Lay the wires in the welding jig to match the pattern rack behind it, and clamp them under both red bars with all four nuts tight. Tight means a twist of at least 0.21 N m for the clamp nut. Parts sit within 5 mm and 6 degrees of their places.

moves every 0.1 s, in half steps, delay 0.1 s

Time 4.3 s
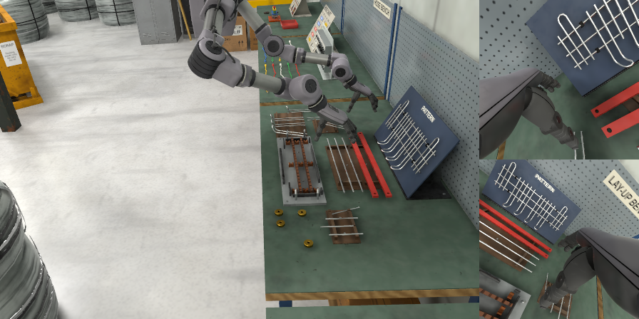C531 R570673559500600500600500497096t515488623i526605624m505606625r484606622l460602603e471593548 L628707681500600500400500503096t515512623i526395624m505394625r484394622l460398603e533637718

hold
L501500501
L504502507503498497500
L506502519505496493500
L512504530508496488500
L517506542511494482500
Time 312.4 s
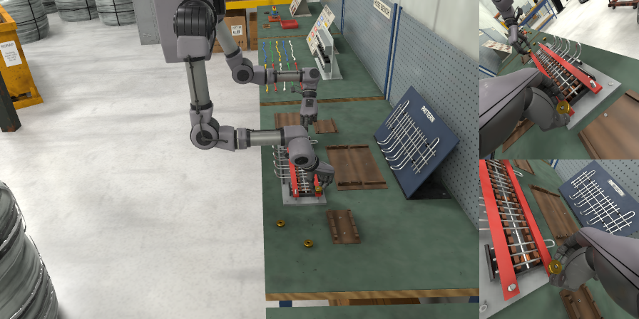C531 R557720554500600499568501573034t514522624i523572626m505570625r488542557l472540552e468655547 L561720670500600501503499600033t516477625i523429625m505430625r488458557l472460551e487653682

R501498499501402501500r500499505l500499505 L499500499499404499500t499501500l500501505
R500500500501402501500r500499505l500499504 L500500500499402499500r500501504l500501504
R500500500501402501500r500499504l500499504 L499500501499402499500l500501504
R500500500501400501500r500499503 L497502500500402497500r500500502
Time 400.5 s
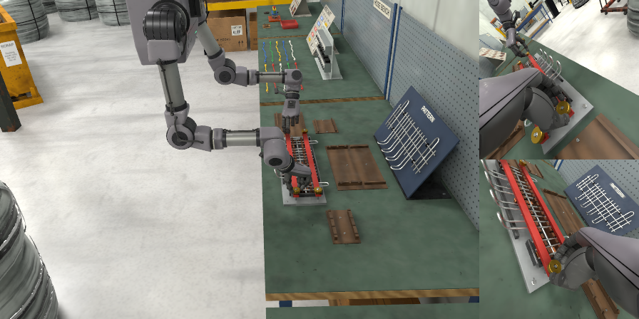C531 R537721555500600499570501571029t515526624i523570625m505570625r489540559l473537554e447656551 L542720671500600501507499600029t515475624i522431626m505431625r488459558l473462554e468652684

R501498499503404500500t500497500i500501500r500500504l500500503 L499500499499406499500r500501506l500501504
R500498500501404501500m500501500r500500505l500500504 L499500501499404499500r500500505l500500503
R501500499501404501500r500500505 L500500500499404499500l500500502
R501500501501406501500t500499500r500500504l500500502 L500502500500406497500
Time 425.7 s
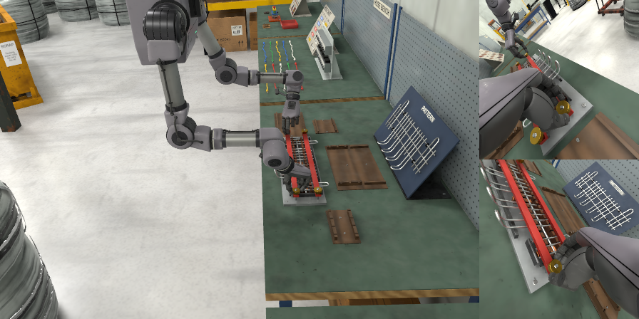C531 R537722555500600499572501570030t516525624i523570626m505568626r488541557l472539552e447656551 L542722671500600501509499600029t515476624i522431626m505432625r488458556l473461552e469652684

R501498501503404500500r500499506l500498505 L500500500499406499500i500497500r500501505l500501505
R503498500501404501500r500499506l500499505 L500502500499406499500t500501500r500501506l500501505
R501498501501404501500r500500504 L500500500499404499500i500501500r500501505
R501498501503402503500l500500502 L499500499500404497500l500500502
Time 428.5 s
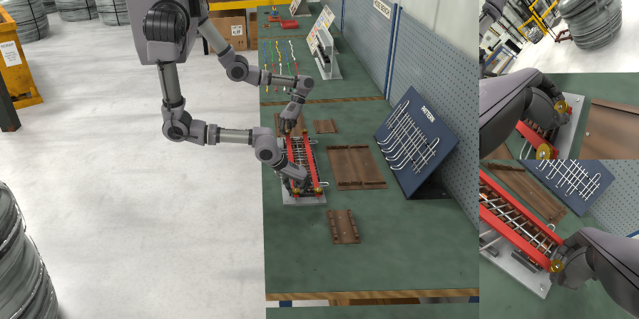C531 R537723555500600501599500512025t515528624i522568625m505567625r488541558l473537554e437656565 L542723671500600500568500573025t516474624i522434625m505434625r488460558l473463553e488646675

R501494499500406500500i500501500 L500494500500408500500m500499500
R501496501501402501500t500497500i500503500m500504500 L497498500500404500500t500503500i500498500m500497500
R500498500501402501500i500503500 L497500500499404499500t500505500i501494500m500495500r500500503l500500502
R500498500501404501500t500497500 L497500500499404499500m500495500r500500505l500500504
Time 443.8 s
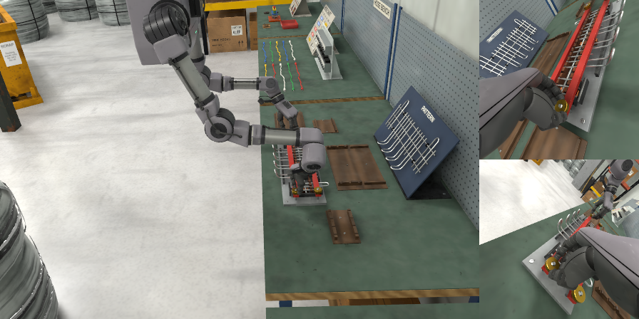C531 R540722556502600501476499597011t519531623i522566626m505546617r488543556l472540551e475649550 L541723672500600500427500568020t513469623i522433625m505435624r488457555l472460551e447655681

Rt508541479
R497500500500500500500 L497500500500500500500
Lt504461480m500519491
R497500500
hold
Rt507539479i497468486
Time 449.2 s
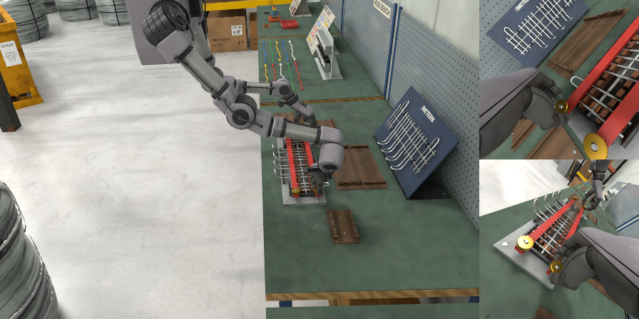C531 R557722554500600500494500600025t515527625i522566626m505567625r489540566l473538559e494638549 L561723671500600500406500535026t515473625i522431625m505434626r489460566l473462560e462655671

Rt504538483i498479493m500480491r500500497 Lt502475491i499514496m500511495r500500498l500500498
Rt505541479i498477491m500478490l500500497 Lt505460482i498521493m500518491r500500497
Rt506542478i498476490m500477489r500500497 Lt506458479i498522492m500520490l500500497
Rr500500497l500500498 Lt505464484i498519493m500517492r500500497
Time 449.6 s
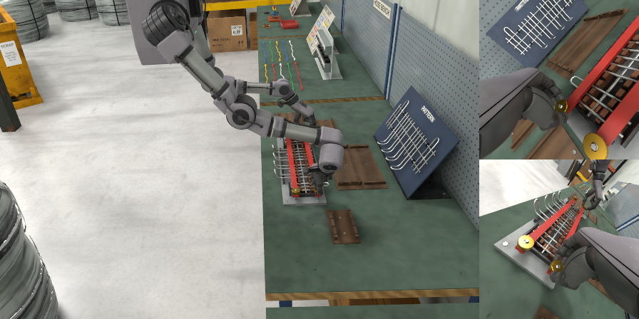C531 R557723554500600500494500600021t514530624i522565625m505565625r489540562l473538556e494638549 L561723671500600500406500535021t514470624i522433625m505435625r489460563l473462558e462655671

Rl500500498 Lt505470488i499517495m500514494r500500497l500500498
Rr500500497l500500498 Ll500500498
Lr500500497l500500498
R500500500500502500500r500501497l500501498
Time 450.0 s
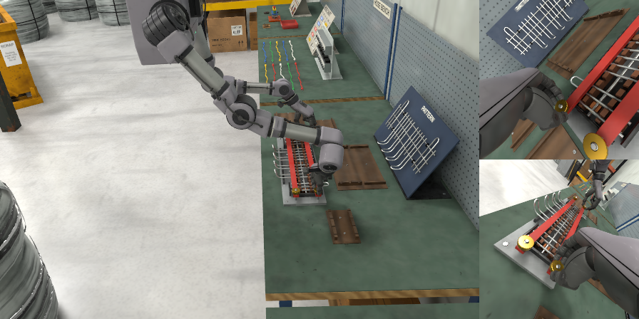C531 R557723554500600500494500600020t514530624i522565625m505565625r488541559l473538554e494638549 L561723671500600500406500535021t514470624i522433625m505435625r489460560l473462555e462655671

R500500500500508500500 L501500499500508500500r500499497l500499498
R500500500500514500500 L501500499500514500500
R501500501500518500500r500501499l500501498 L501500499500518500500
R503500500500520500500 L500500500500520500500t505468486i499518494m500515493r500499499l500499498
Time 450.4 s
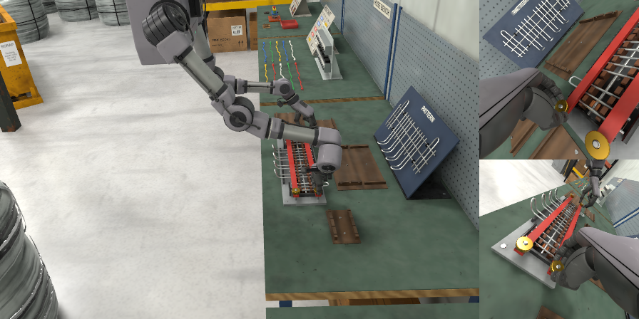C531 R557723554500600500503500600020t512529624i522564625m505565625r488542557l473539552e490640548 L561723671500600500410500543021t515471624i522433625m505435625r488459557l473461553e463655673

R503498500500520500500 L500500500500520500500t505464483i498520493m500517492r500499499
R503498500500520500500t510542478i498477491r500501499l500501499 L501500499500518500500t505460480i498522492m500518491r500499499
R503498500499520499500 L500500497500518500500t504459479i498523492m500519491r500499499l500499499
R501498499499518499500 L500498497500518500500i498523491
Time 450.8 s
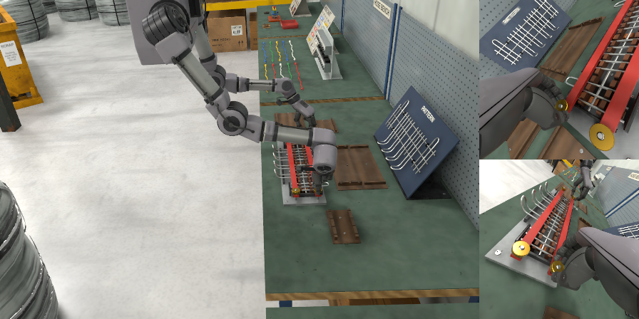C531 R557723554500600500517500599021t512529624i522564625m505565625r488543556l472540551e485644548 L561723671500600500416500555020t517470624i522433625m505436624r488458556l472460551e465654676

R501500499500514500500 L500498497499514501500
R503500497500510500500 L500500497499510501500
R503498497500508500500 L500500497500508500500
R501498499500508500500t511542478 L500500497500508500500
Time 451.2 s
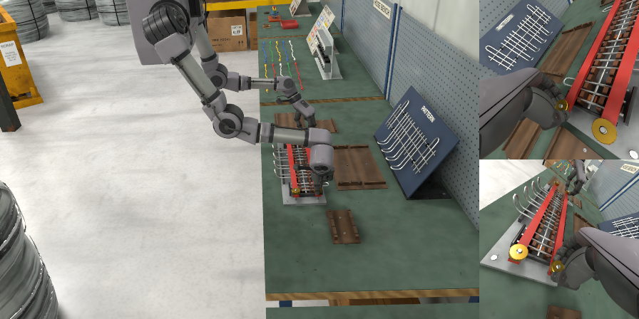C531 R557723554499600500525500597021t513529624i522564625m505565625r488543556l472540550e482645548 L561723671500600500421500561020t518470624i522433625m505436624r488457556l472460551e467654677

R501500499499506499500 L500500497500508500500t501460479
R501500499499506499500 L500500497500508500500
R501500499500508500500 L500500497500506500500
R501500499500508500500 L500500497500506500500
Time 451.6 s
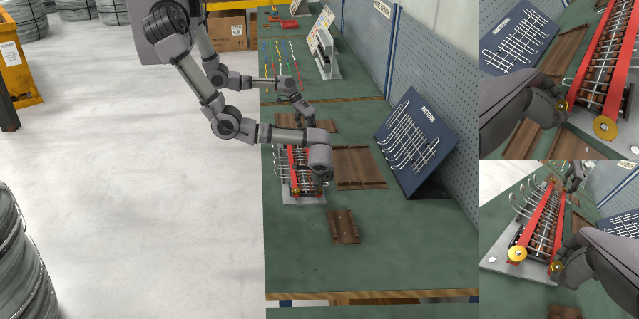C531 R557723555500600500529500596021t515529624i522564625m505565625r488543556l472540550e481646548 L561723671500600500424500565020t518470624i522434625m505436624r488457556l472460551e468653678

R501500499500508500500 L500500497500508500500
R501500499500508500500 L500500497499508501500
R500500497500508500500 L500498497499508501500
R500500497500508500500 L500498497500508500500
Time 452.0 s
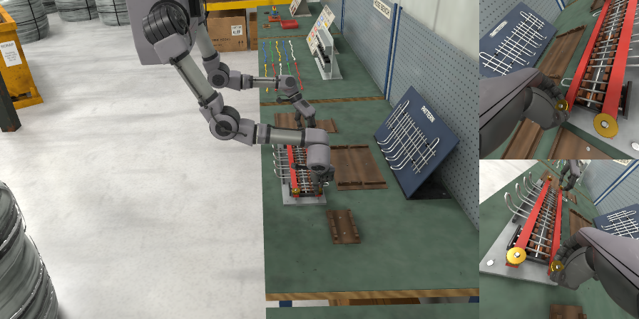C531 R557723555500600500534500594021t515529624i522564625m505565625r488543556l472540550e479647548 L561723671500600500427500568020t518470624i522434625m505436624r488457556l472460551e469653678

R501500499500508500500 L500500497500506500500t500460479
R501500499500508500500 L500500497500506500500
R501498499500508500500 L500500497500508500500
R500500497499506499500 L500500497500508500500
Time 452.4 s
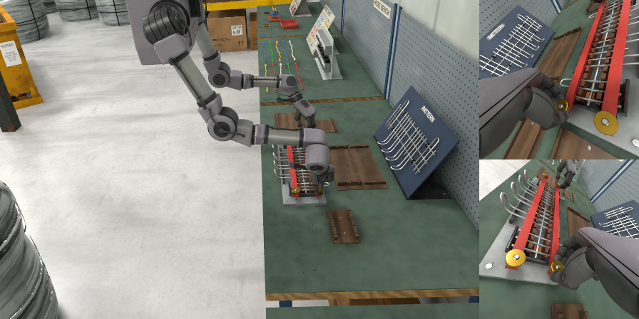C531 R557723555500600500538500593021t514529624i522564625m505565625r488543556l472540550e478648549 L561723671500600500430500571020t517470624i522434625m505436624r488457556l472460551e470653679

R501500499499508499500 L500498497500508500500
R501498499500508500500 L500498497500508500500t499460479
R500500497500508500500 L500500497500508500500
R502500496500508500500 L500500497500508500500
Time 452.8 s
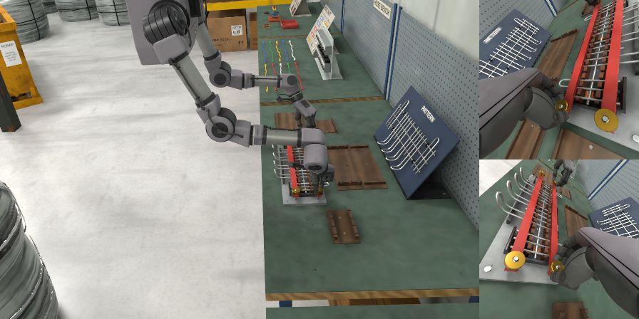C531 R557723555500600500542500591021t514529624i522564625m505565625r488543556l472540550e476648549 L561723671500600500433500575020t516470624i522434625m505436624r488457556l472460551e471652679

R503500497500508500500 L500500497500508500500
R501500499500500500500 L501500499500500500500
Rt511543477
hold
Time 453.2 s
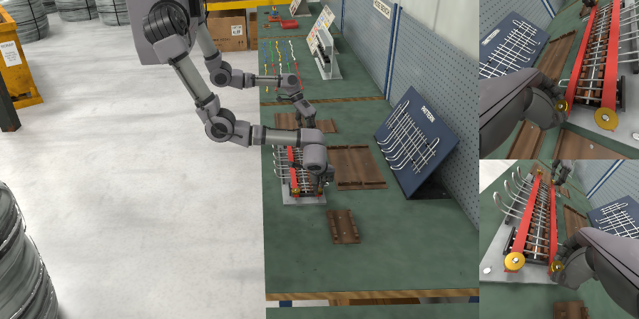C531 R557723555500600500542500591021t514529624i522564625m505565625r488543556l472540550e476648549 L561723671500600500434500575020t514470624i522434625m505436624r488457556l472460551e471652679

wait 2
R500498497500498500500t509537482i498480492m500481491 L501498499500498500500t502465484i499520493m500517492
R500496497500496500500t504517495i499491498m500492497 L501498499500496500500t500484495i499508498m500507497
R501496499500496500500t500499500i500500501m500499500 L501496499500494500500t500501500i500499500m500501500
R500496500500494500500i500501500m500501500 L501496499500492500500m500499500
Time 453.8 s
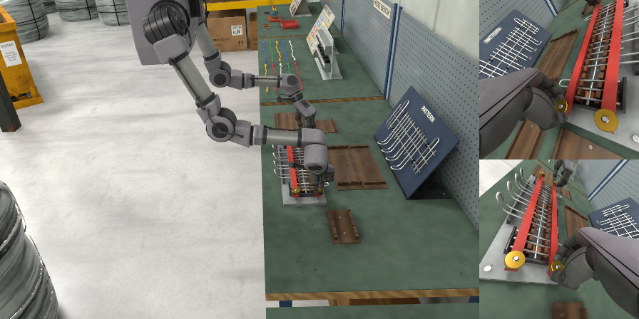C531 R557722554500600500540500592022t515529624i522565626m505566625r488543556l472540550e477648549 L561723671500600500432500573021t514471624i522433625m505435625r488457556l472460551e470653679

R500494500499492499500t500499500 L501494499500478500500
R501494499499490499500i500500499m500500499 L500492497500462500500
R501496499500488500500t500498499i500501499m500501499 L499496499500454500500t500500499i500499500m500499500
R501498499500490500500t500494499i501505499m500506499r500499502l500499502 L501498499500454500500t501504500i501494500m500495500r500500501l500500501
